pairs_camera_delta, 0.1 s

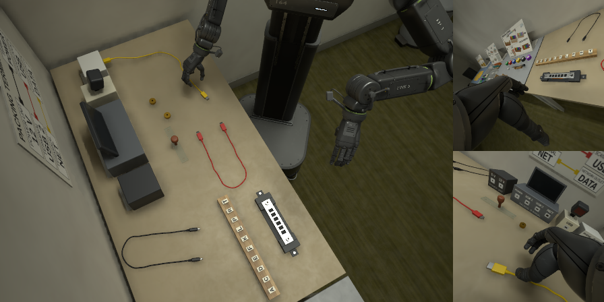R -122 -279 1365, 11 60 79, -87 44 -21, 37, tips 13 14 104, 20 64 105, 5 64 105, -8 34 55, -18 32 50. L 331 -9 1048, -1 42 91, 23 -88 41, 81, tips 13 10 103, 18 -89 104, 3 -89 105, -11 -90 102, -24 -88 86. Base. Camera 1198, 1 -42 -91

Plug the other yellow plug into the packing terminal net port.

R: position x=+28 y=+16 z=+3 rotation rx=+0.1 ry=-3.5 rz=-7.6 thumb thumb_x=+0 thumb_y=+0 thumb_z=+0 index index_x=+0 index_y=+0 index_z=+0 ring ring_x=+0 ring_y=+0 ring_z=+0 little little_x=+0 little_y=+0 little_z=+0 | L: position x=+0 y=+0 z=+0 rotation rx=+0.1 ry=+0.0 rz=+0.0 | base forward=+0 left=+0 turn_left=+0.0
